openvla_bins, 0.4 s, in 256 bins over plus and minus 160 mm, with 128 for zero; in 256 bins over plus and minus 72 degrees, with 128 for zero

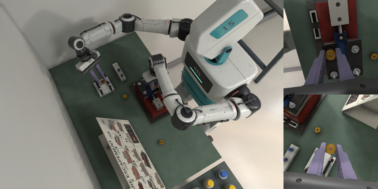R -216 -73 1270, 36 65 67, -66 69 -31, 25. L 72 -45 1314, 1 42 91, -88 44 -20, 25. Base. Camera 2118, -1 -42 -91

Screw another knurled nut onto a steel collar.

128 128 128 128 128 128 1 129 128 128 128 161 198 0 128 128 128
